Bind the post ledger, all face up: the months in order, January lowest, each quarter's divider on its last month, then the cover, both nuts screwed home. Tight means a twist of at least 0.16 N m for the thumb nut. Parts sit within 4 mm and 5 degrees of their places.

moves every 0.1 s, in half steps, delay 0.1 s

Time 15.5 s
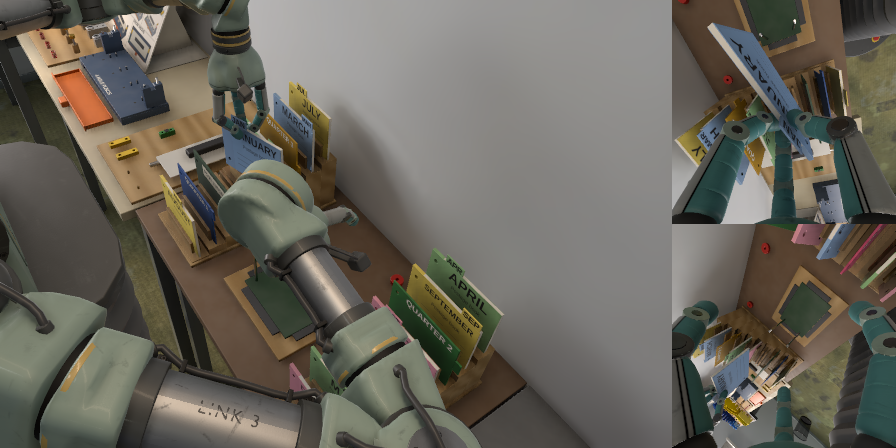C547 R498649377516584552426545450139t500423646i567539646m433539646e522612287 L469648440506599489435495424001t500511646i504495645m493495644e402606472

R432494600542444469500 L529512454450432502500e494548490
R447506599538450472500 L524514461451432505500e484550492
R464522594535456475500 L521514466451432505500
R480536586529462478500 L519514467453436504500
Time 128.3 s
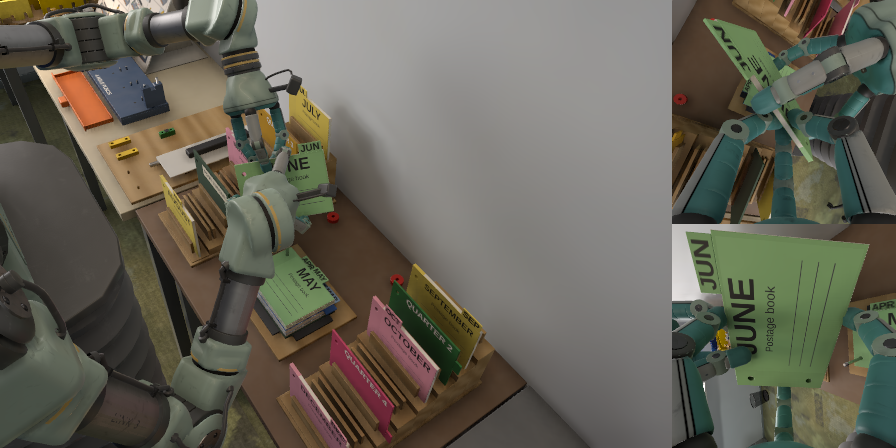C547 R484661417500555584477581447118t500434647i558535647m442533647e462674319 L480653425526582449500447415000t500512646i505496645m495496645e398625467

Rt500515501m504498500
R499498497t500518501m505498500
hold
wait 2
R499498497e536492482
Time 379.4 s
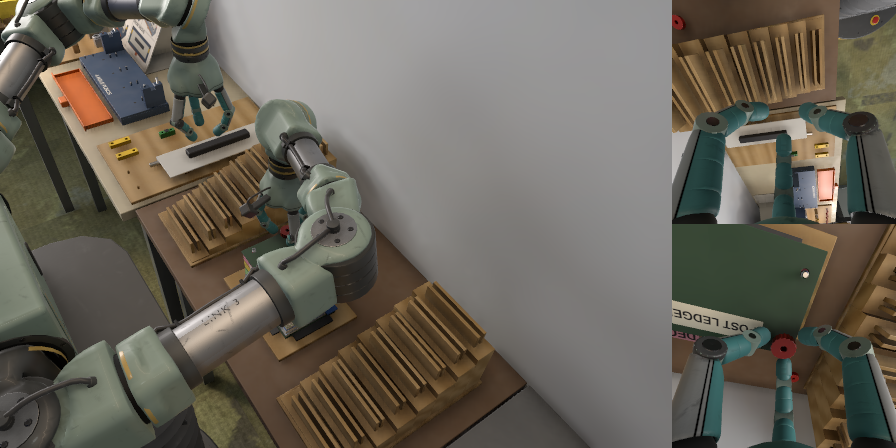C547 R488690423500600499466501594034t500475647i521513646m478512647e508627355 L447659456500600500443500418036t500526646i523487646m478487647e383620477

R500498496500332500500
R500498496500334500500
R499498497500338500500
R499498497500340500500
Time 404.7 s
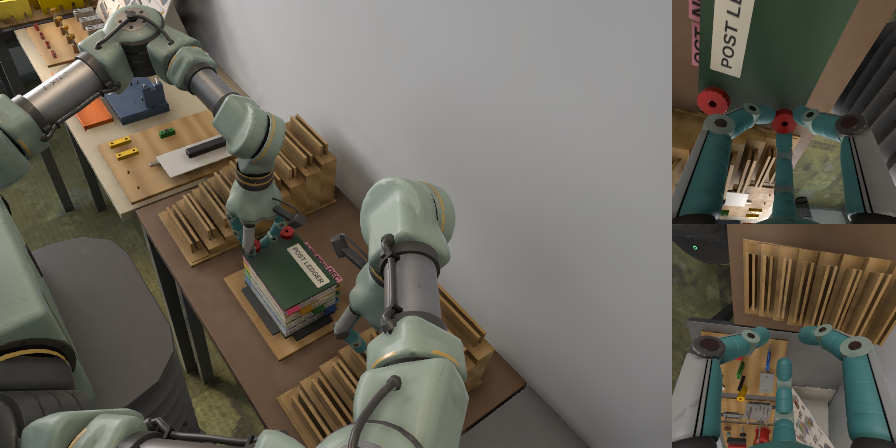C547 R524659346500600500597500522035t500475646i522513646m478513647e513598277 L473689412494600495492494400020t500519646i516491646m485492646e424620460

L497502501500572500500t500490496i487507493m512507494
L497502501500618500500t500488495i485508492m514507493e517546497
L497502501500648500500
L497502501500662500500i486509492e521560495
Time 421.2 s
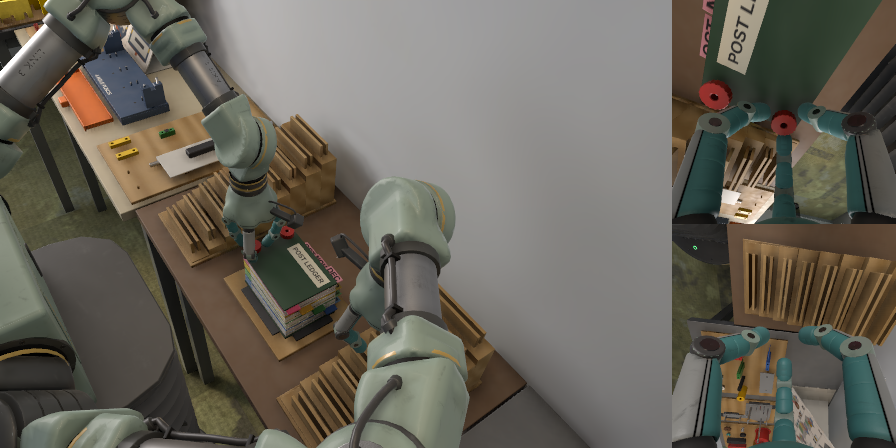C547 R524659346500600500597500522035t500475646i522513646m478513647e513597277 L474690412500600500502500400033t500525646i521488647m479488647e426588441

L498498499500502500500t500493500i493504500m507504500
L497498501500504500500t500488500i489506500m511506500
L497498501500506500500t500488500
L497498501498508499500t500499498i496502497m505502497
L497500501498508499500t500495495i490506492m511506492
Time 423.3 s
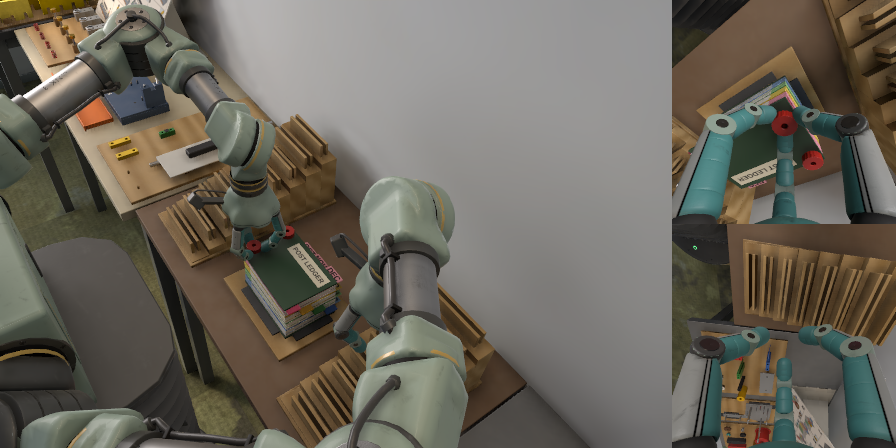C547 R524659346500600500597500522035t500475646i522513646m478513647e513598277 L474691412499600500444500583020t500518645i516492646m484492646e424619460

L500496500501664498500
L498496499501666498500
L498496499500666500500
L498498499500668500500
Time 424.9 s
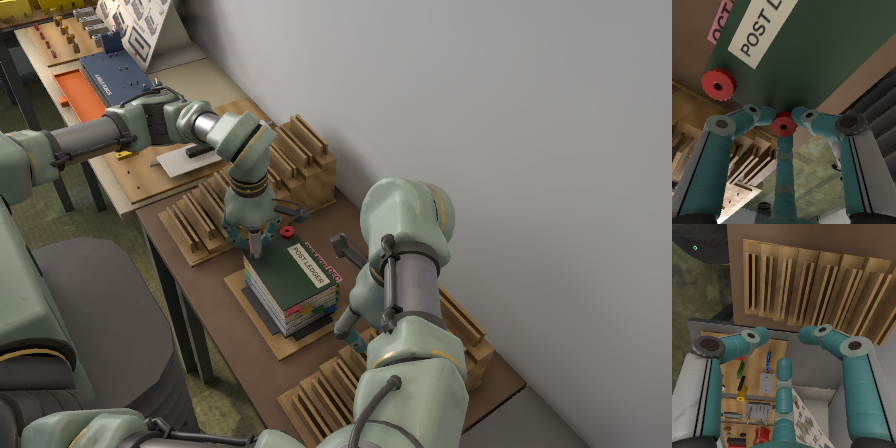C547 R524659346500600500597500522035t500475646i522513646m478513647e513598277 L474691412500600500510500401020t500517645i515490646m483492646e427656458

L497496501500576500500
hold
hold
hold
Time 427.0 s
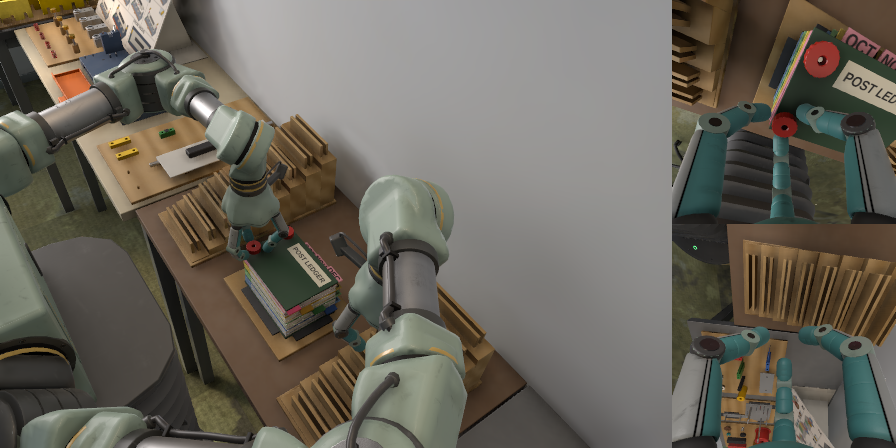C547 R524659347500600500597500522035t500475646i522513646m478513647e513598277 L474691413500600501600500510031t500523646i520488646m481487646e425639462

L497498501500330500500t500501501m499500501
L496498503500330500500
L497496501500332500500i501500500e497450496
L497498501501334498500
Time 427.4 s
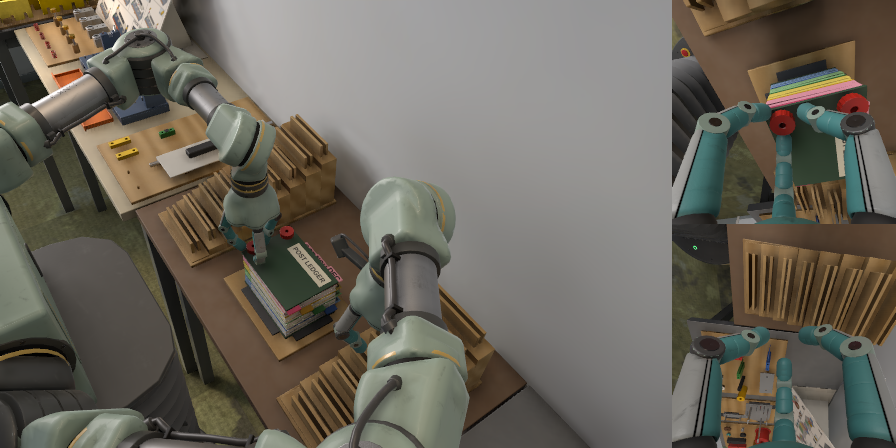C547 R524659346500600500597500522035t500475646i522513646m478513647e513598277 L474691412499600500555500583032t500524647i520488646m479488647e425630462

L498498499500336500500
L497498501500334500500
L497498501500332500500
L497498501500332500500e501446485
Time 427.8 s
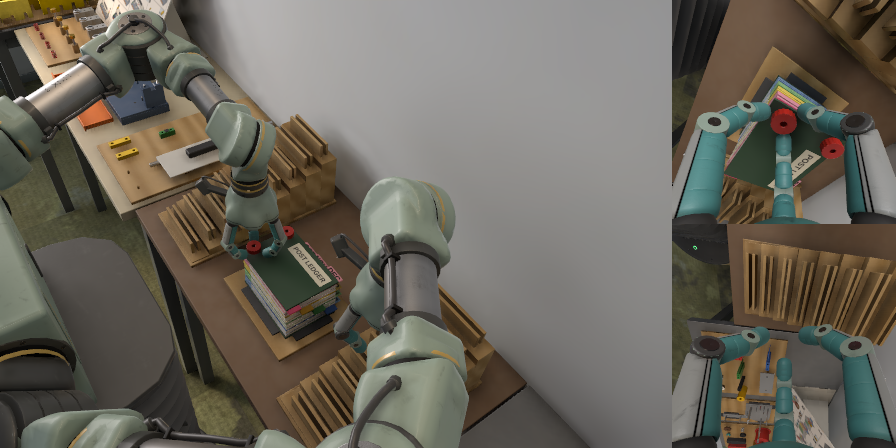C547 R524659346500600500597500522035t500475646i522513646m478513647e513598277 L474691412499600500483500599032t500524647i521488646m479488647e424622461

L497498501500332500500
L497498501498330499500m499500500
L497498501498330499500
L497498501500330500500m498501500
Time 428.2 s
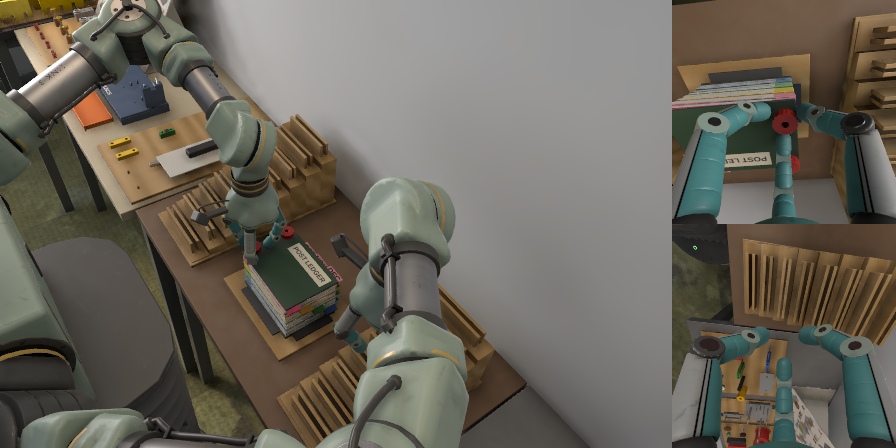C547 R524659346500600500597500522035t500475646i522513646m478513647e513598277 L474691412500600500408500540032t500524647i521488646m480488647e424612458

L496498500500330500500
L496498500500330500500
L497498501500330500500
L497498501500330500500m499500500
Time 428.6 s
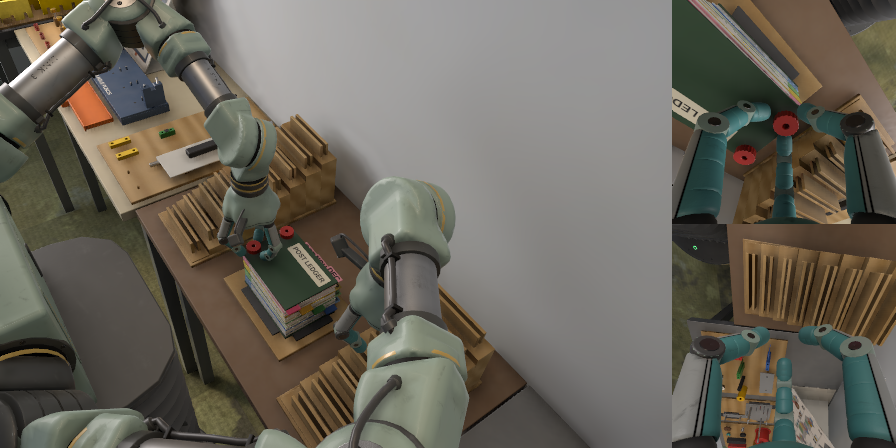C547 R524659346500600500597500522035t500475646i522513646m478513647e513598277 L474691412500600500411500454033t500524647i521488646m479488646e425602453

L497496501500332500500m500499500
L497496501501336498500
L497496501501376498500
L497498501501424498500
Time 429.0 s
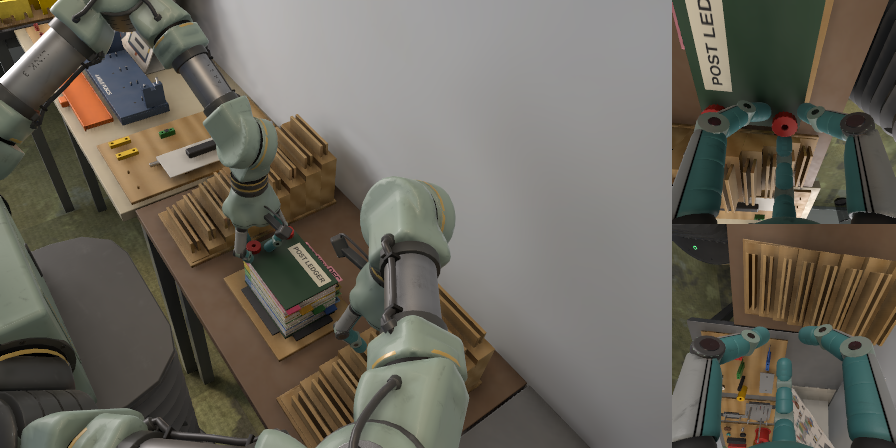C547 R524659346500600500597500522035t500475646i522513646m478513647e513598277 L474691412500600500469500405033t500524647i521488646m478488646e426592445

L497498501500466500500
hold
hold
hold
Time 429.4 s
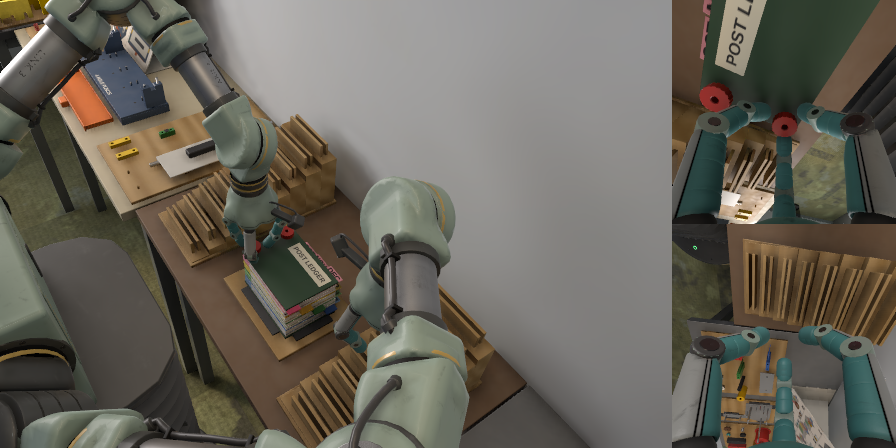C547 R524659346500600500597500522035t500475646i522513646m478513647e513598277 L474691412500600500502500400033t500524647i521488646m478488646e426588441

L497498501500502500500t500496500i498501501m503501500
L497498501500506500500t500488500i491505501m510506500
Li490505500m510506500
L496498500500508500500t500497500i495503500m506504500
L497500501500508500500t500498498i498501499m503502498
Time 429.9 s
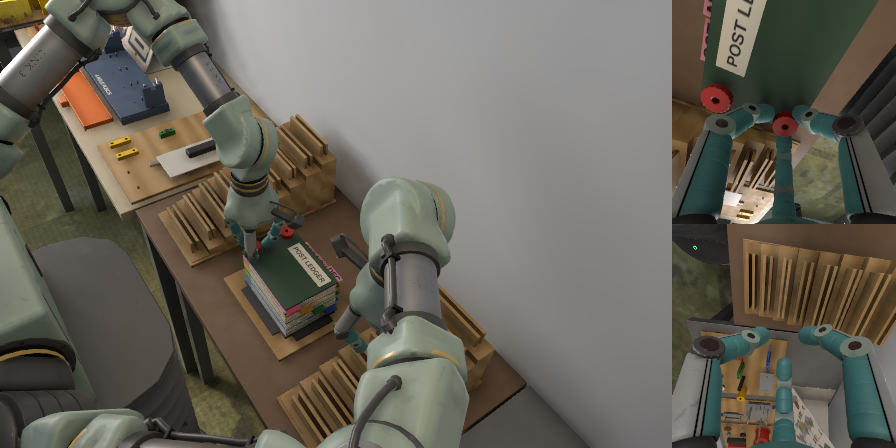C547 R524659346500600500597500522035t500475646i522513646m478513647e513598277 L474691412500600500501500400024t500519648i518490647m482490647e426588441

L497500501500516500500t500490495i491505495m511507494
L496500500500548500500t500483492i483509490m518511489e497540537
L496500500500586500500t500479490i479512487m523514486
L496498500498624499500
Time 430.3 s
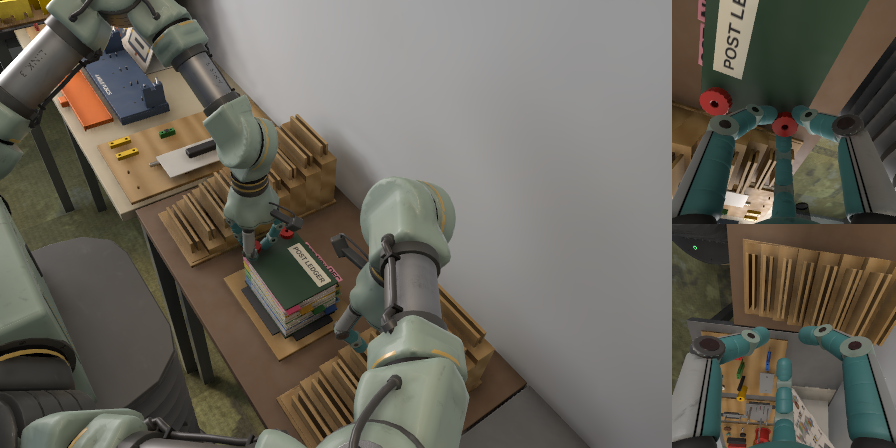C547 R524659346500600500597500522035t500475646i522513646m478513647e513598277 L474691412500600500492500400020t500517647i514492647m483490647e426589442

L497498501498648499500t500481491
L496498503501660498500
L497498501501664498500
L497498501501666498500
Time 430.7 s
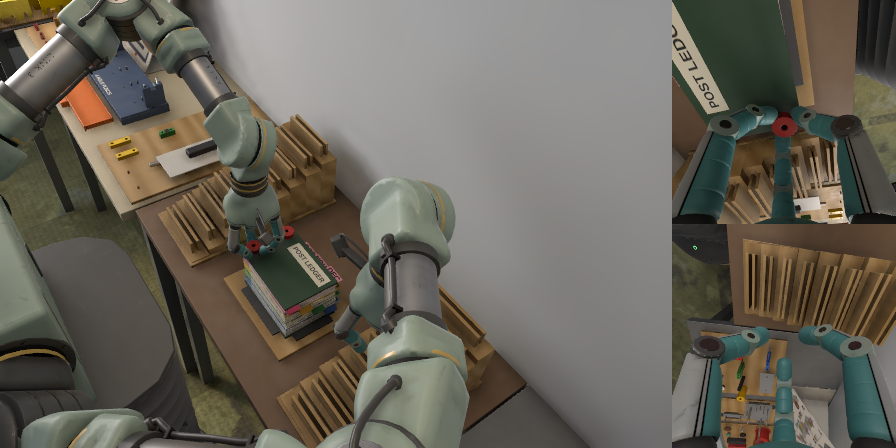C547 R524659346500600500597500522035t500475646i522513646m478513647e513597277 L474691412500600499430499428019t500517647i514492646m484489647e425599451

L499500502500666500500
L499500502500666500500
L499500502500666500500e498574530
L499500502500666500500
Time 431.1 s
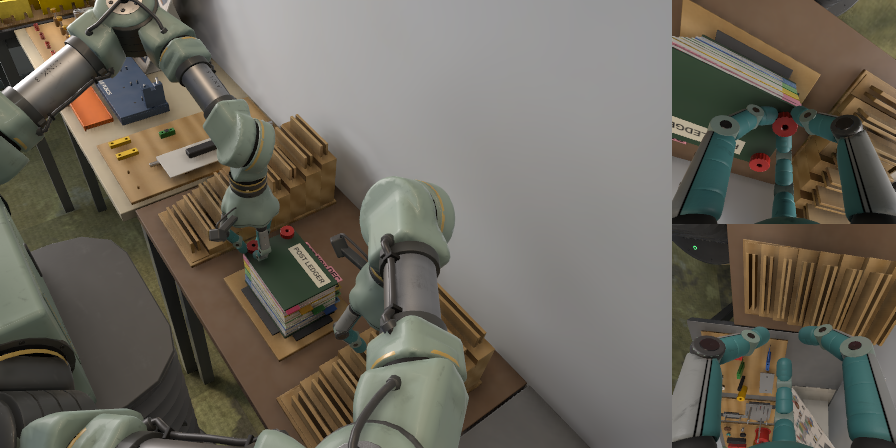C547 R524659346500600500597500522035t500475646i522513646m478513647e513598277 L474691412499600500400499506019t500517647i514492646m483490647e424609457

L499500502500666500500
L499500502500666500500
L499498502498664499500
L500498500500664500500
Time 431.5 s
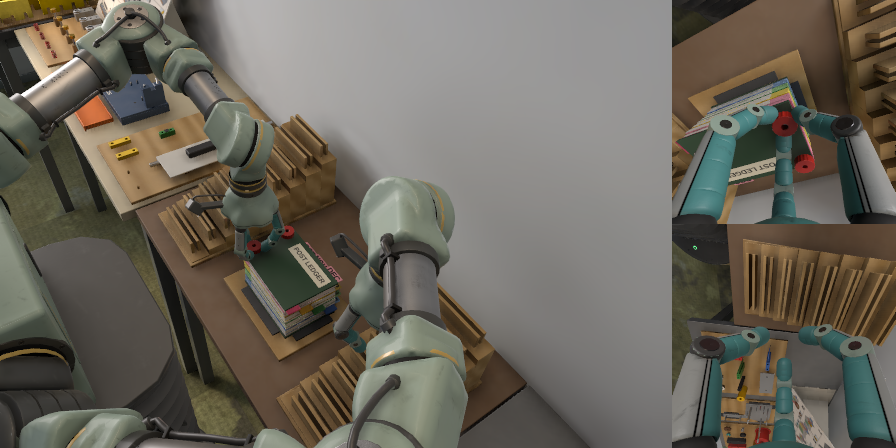C547 R524659347500600500597500522035t500475646i522513646m478513647e513598277 L473691412499600500440499580019t500517647i514493646m484490647e424619460

L500500500500664500500m521515487
L501500498500664500500
L501500498500666500500
L503500499500666500500
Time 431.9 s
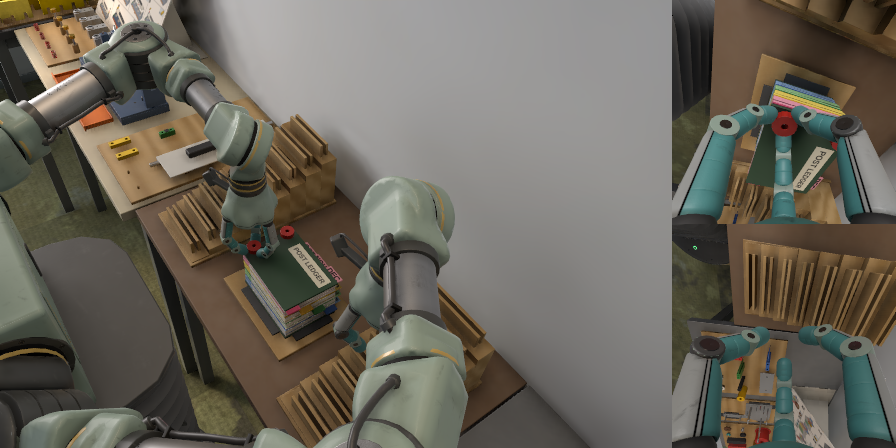C547 R524659347500600500597500522035t500475646i522513646m478513647e513598277 L473691413499600501521500598019t500517648i513492646m483490647e424628462

L509500496498670499500m528511486
L513502491498672499500e513576491
L515504483500672500500i491508493
L511508479500660500500i495504496
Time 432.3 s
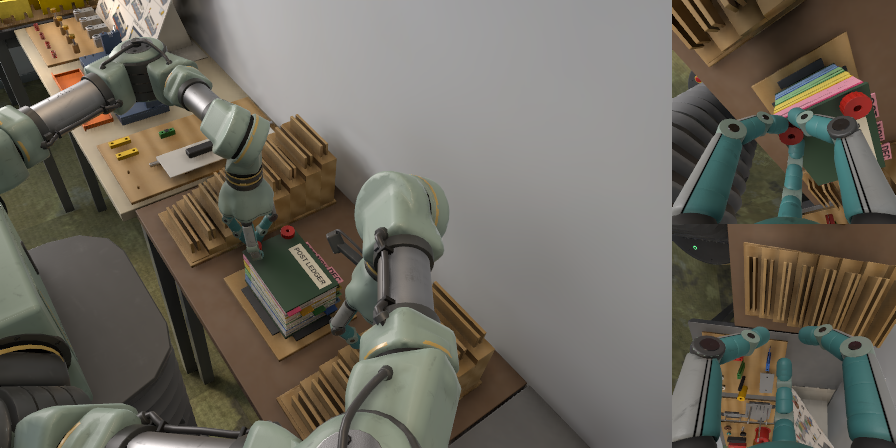C547 R523659348500600500597500523035t500475646i522513646m478513647e513598277 L472690415500600500587500549015t500511646i501499639m465500647e423636463

L498502481500644500500i488503493
L492502485500630500500t500488493i485501492m529515485
L492502489500624500500i483499492m526519485e508556488
L492502494500620500500i483498492m525521485e510554485
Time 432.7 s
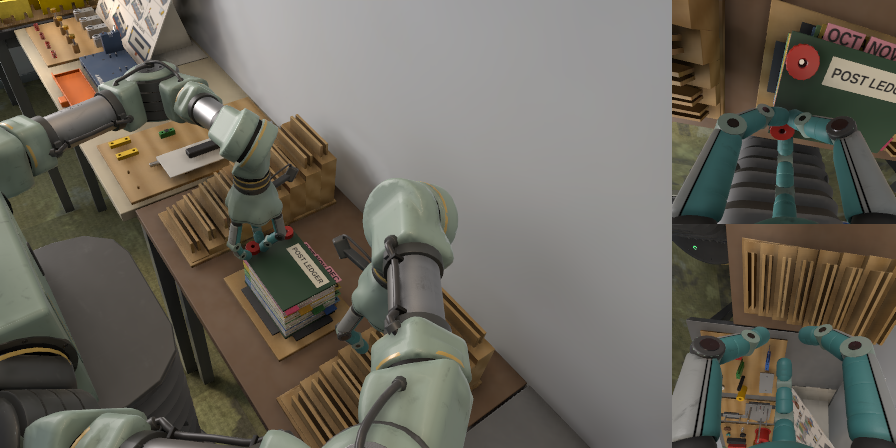C547 R525659346500600500598500522035t500475646i522513646m478513647e513597276 L475690413500600500596500473014t500510645i509503642m477489648e425645461

L494502495500620500500i484497493m526520485e509544487
L494504495500620500500e504528493
L492504494500620500500i486498494m531513485e504524493
L491502496500618500500e505528489
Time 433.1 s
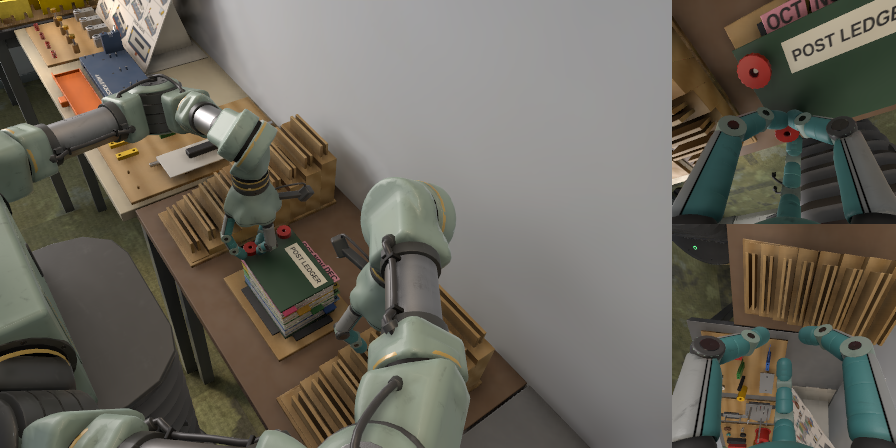C547 R525659346500600500597500522035t500475646i522513646m478513647e513598276 L475690413501600500568500427014t500510645i506501641m471498648e426651460

L488502496501618503500i491505494m537501486e507538486
L489502499501618503500
L489502499499616502500e508550479
L491502500500588500500e507544481
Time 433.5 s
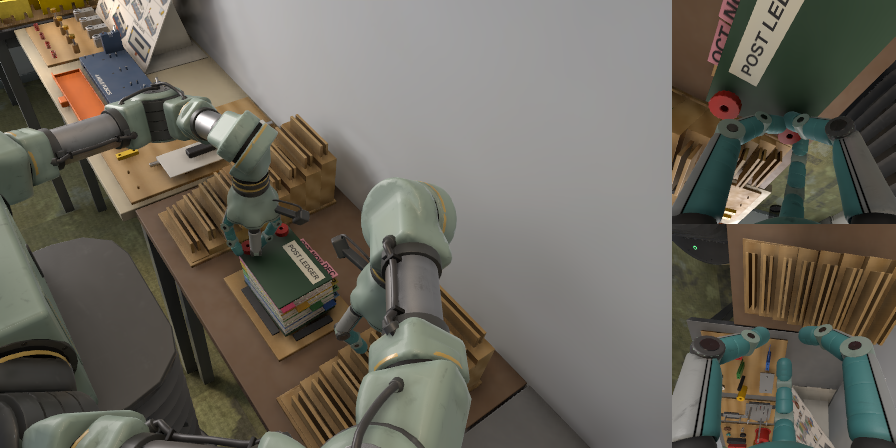C547 R525659346500600500597500522035t500475646i522513646m478513647e513597277 L475690412501600500505500400013t500507644i503496641m470505646e427655458

L493500501500554500500i485506490m526500490
L497500505501524498500i487505493m527499489
hold
hold
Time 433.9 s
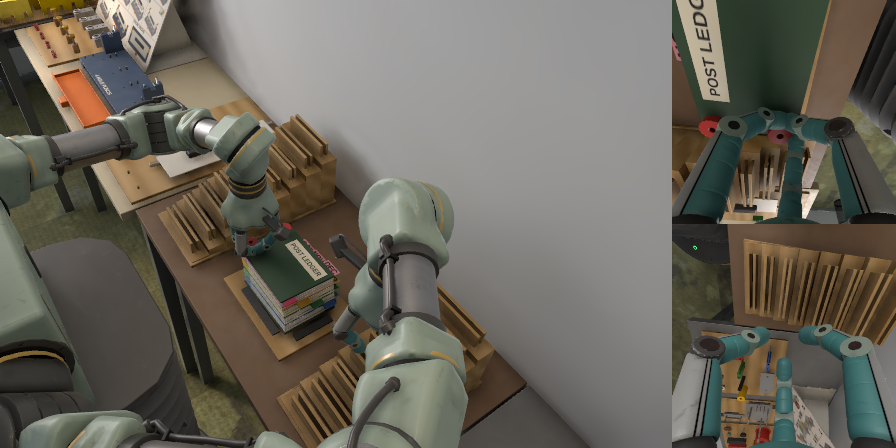C547 R524659346500600501597500522035t500475646i522513646m478513647e513597277 L474691411500600499468499405004t500505642i505501641m481505644e427661456

L500498509
Lt500494497i491502495m520501492
Lt500498499i496501498m507500498
Lt500501500i501500500m500499500
Lt500502500i502499501m498497501
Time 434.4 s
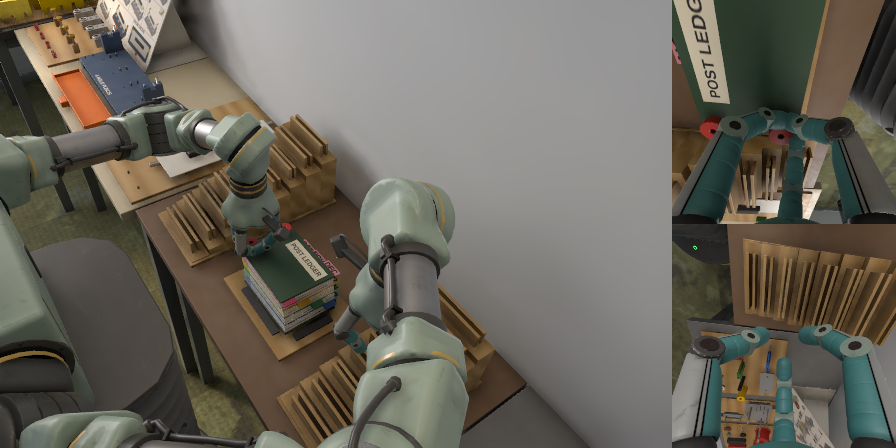C547 R524659346500600500597500522035t500475646i522513646m478513647e513597277 L474691411500600499466499406005t500506643i505502641m482508644e427661456

Lt500502499i503497500m497495500
Lt500502499i503496500m497494500
Lt500514501i513488503m491487502
Lt500518502i518485504m491479503
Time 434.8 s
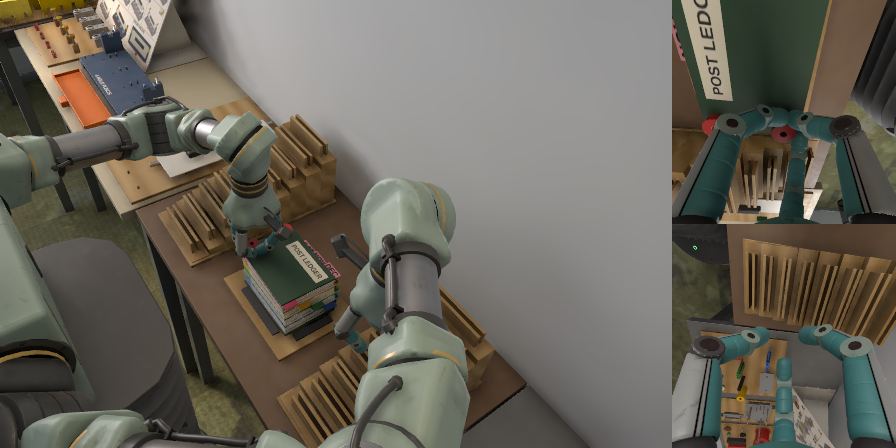C547 R525659346500600500597500522035t500475646i522513646m478513647e513597277 L474691412500600499467499406012t500511644i509502642m479508643e427661456

Lt500518502i518483504m491479503
L496496498500500500500t500510502i508490503m501488502
Lt500503501i501497501m503495500
L497498496t500493499i490504498m511503498
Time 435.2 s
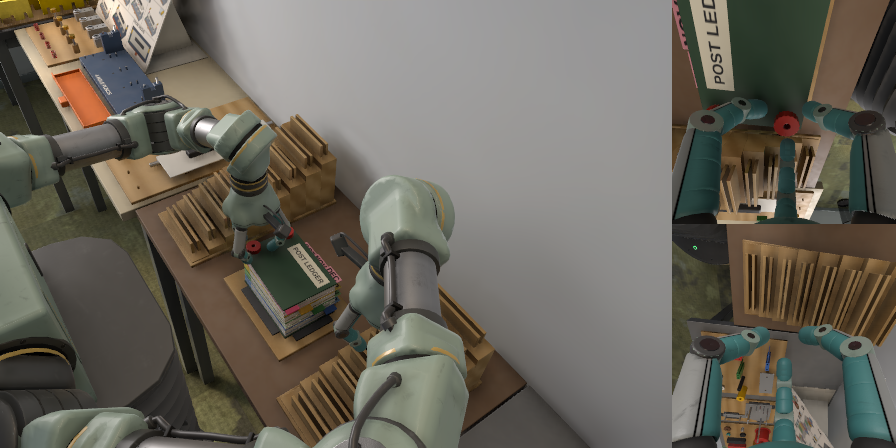C547 R524659347500600500597500522035t500475646i522513646m478513647e513597277 L474691413500600499467500406045t500530646i526487645m470488646e427661457

Lt500486496i483509494m517508494
Lt500483494i480512491m520511491
Lt500503501i506497502m496498502
Lt500509504i511494505m492495504
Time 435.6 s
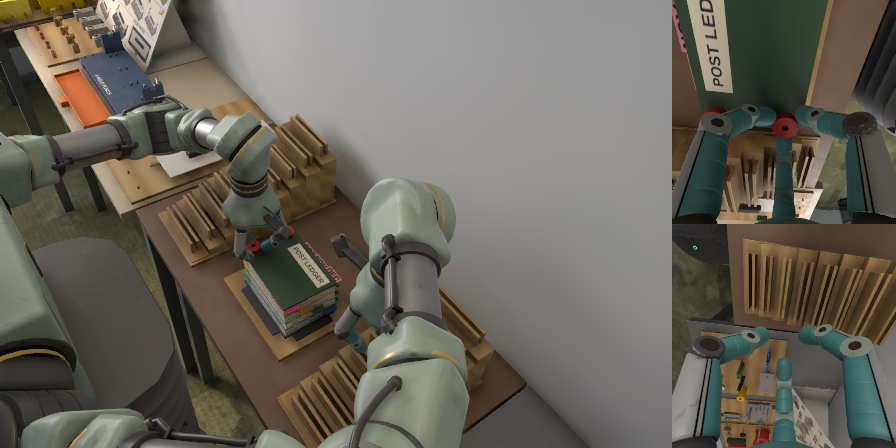C547 R524659346500600500597500522035t500475646i522513646m478513647e513598277 L474691412500600500467500406022t500520643i514492643m482490643e427661456

Lt500510504i512492505m491494504
Lt500500502i502498502m499499502
L498498499500498500500t500495498i494503498m507504497
L497498501500496500500t500487495i485509494m517510493
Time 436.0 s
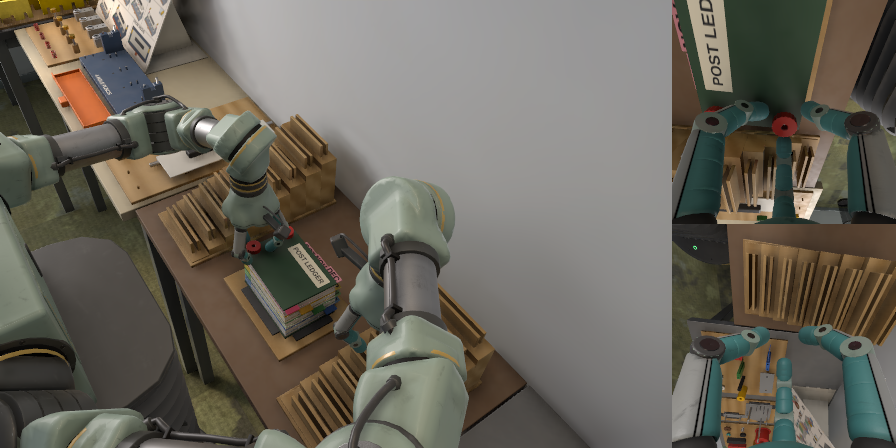C547 R524659346500600500597500522035t500475646i522513646m478513647e513598277 L474691412500600500467500406040t500528647i523487646m475486647e427661456

L497498501500494500500t500484493i480512490m520512490
L497498501500488500500t500502502i504498502m497498502
L496496498500462500500t500506503i507495503
L496498500500428500500t500507503i508494504m495496503
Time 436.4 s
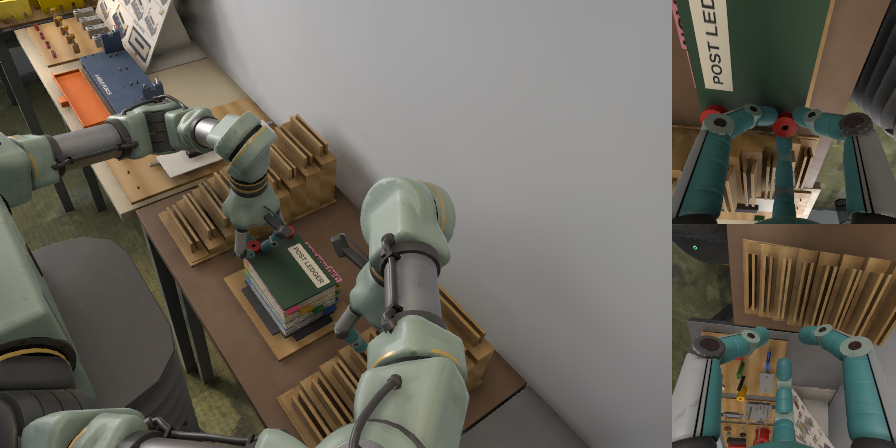C547 R524659347500600500597500522035t500475646i522513646m478513647e513598277 L474691412500600500468500405021t500519644i515492644m483491644e427660457

L496498500500396500500t500504501i504497502
L496500503500378500500m499500500e493468514
L496500503500368500500
L495500502500368500500t500499500m501501499
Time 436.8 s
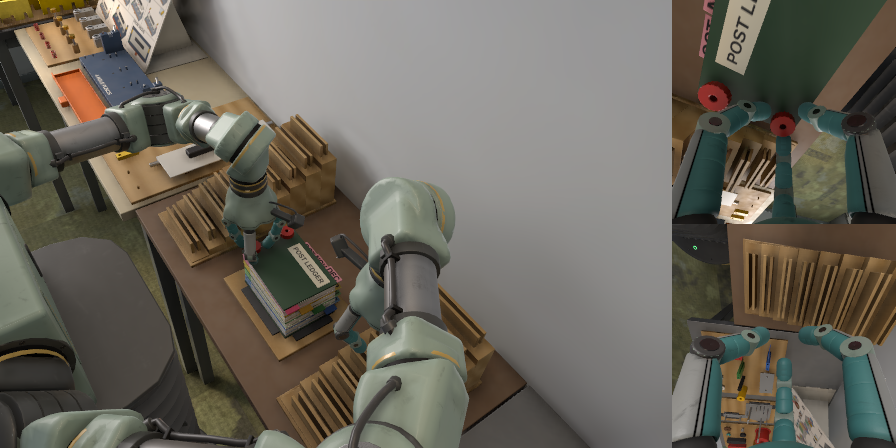C547 R524659346500600500597500522035t500475646i522513646m478513647e513598277 L474691412500600500512500401034t500526647i522489647m478487647e427656458

L495500502500398500500i500498500
L496500500500438500500
Li500497500
hold
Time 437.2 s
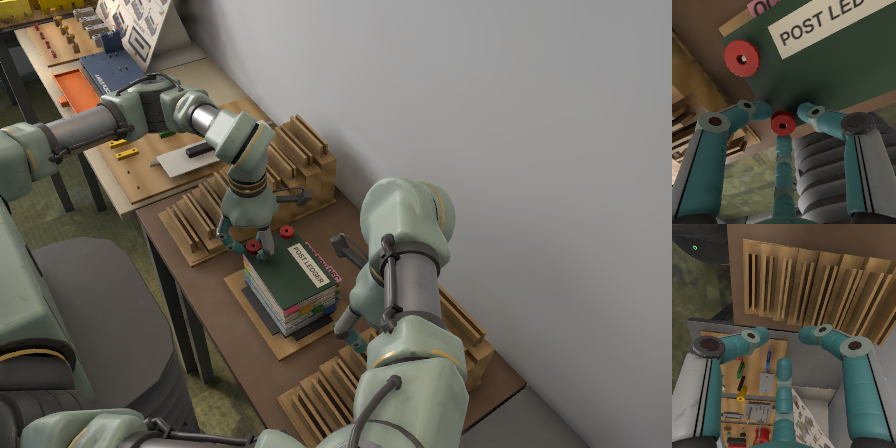C547 R524659346500600500597500522035t500475646i522513646m478513647e513598277 L474691412500600500565500424033t500524647i522488647m479488647e426650460

hold
hold
L497500501500502500500t500497500i498501500m503502500
L497500501500506500500t500495500i496503500m504502500
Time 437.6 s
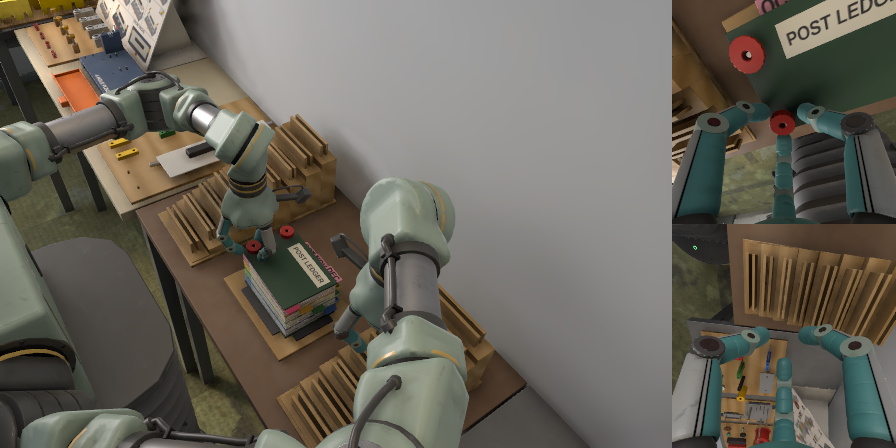C547 R524659346500600500597500522035t500475646i522513646m478513647e513598277 L474691412500600500568500427033t500524647i521487646m479488647e426649460

L497500501500508500500t500495500m504502500
L497500501500510500500t500495500i496503500m501500500
L497500501500510500500t500495500i496503500
L497500501500512500500t500495500i500501500
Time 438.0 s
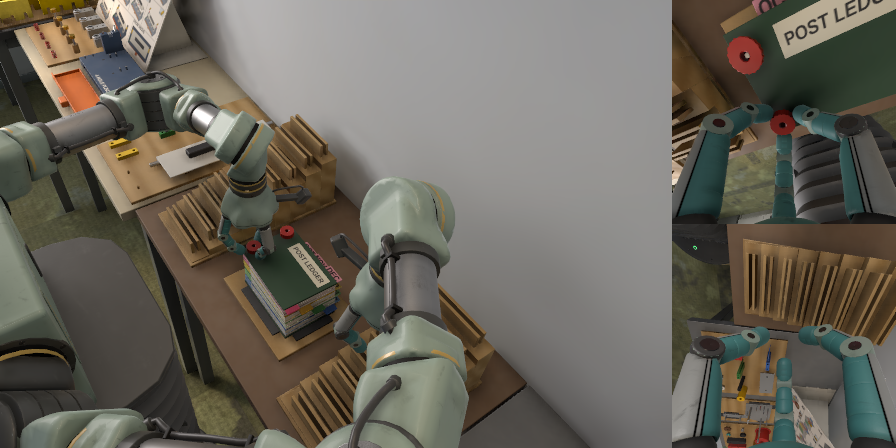C547 R524659346500600500597500522035t500475646i522513646m478513647e513598277 L473691412500600500566500425026t500519647i518489647m481489647e426650460

L497500501500524500500t500496498i496503498m506503498e499524497
L497500501500540500500t500491495i488508494m514508494
L496500503500558500500t500486492i481511489m519511489e499522497
L496500500500572500500t500485492i481512488m519510489
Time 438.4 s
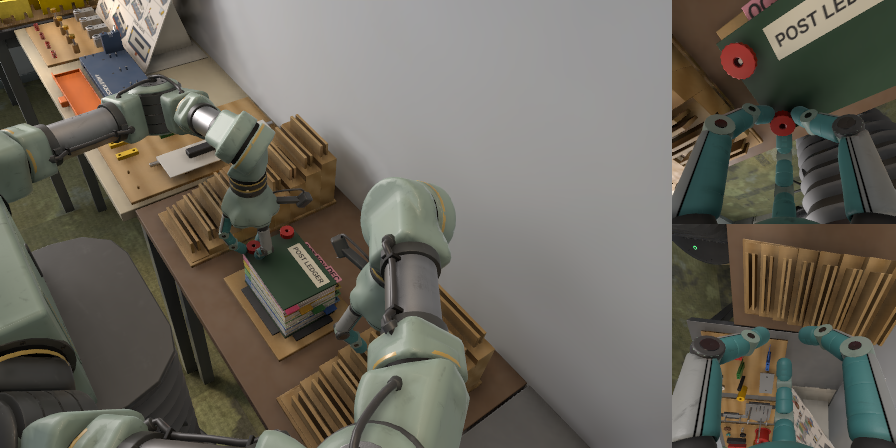C547 R525659346500600500597500522035t500475646i522513646m478513647e513598277 L474691412500600500556500417020t500517646i516490646m483491646e426651460

L496500500500580500500i482512489
L496498500500584500500i485513490m520507490
L496498500500586500500i486515490m521505490
L497498501500582500500i487517490
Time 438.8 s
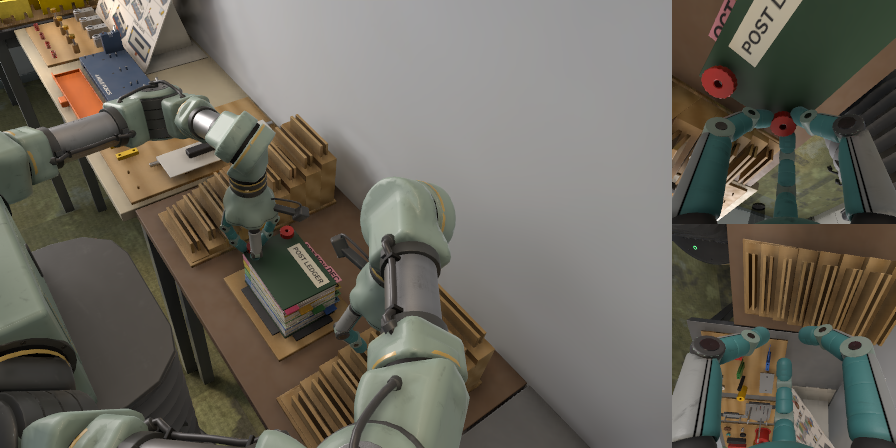C547 R524659346500600500597500522035t500475646i522513646m478513647e513598277 L474691412500600500519500402019t500516646i513487645m483495645e426654459

L497498501500560500500i488519490m521501491
L497498501500536500500i489521490
Li489522490m522499491
Li490523490m522498491
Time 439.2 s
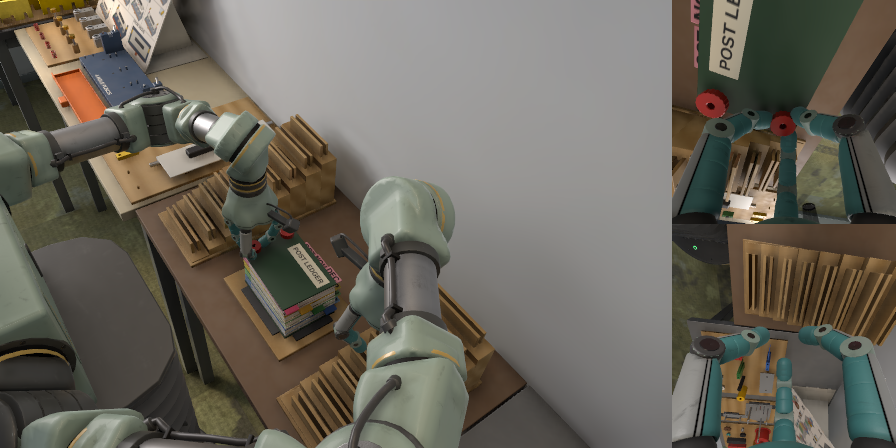C547 R524659346500600500597500522035t500475646i522513646m478513647e513598277 L474691412500600500489500401019t500516646i512486645m483496645e427657458

Li490524489
Li491525489m522497491
L497498501500504500500
L497498501500514500500
